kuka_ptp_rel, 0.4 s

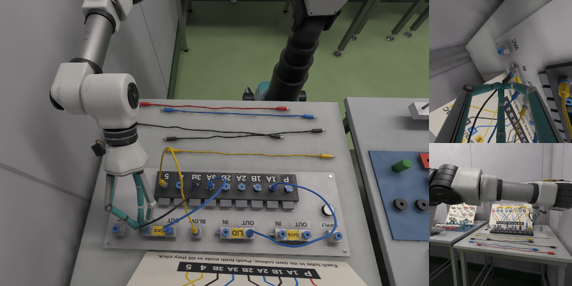R joints 60 78 -56 78 -96 48 55, 695 -561 103, 67 -1 -74, -39 84 -37, 0, tips 0 -3 200, 2 5 200, -5 5 201. Torso joints 305. Base. Camera 762 -381 654, -43 0 -90, 3 100 -1

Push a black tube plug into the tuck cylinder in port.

PTP_REL {A1 -0.35, A2 -0.13, A3 -0.10, A4 -0.25, A5 0.09, A6 -0.47, A7 -0.17}
GRIP(18.5)
